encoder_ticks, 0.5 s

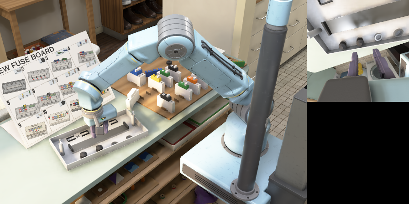R joints -68 39 -30 100 10 55 26, 408 389 92, 0 0 -100, -23 -97 0, 33. Torso joints 531. Base. Camera -423 960 948, 56 -58 -59, -72 -69 -1
1271,2491,1712,3188,2166,2676,2338,33,531,0,0,2048

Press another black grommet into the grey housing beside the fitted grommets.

1348,2408,1659,3298,2169,2651,2281,38,531,0,0,2048
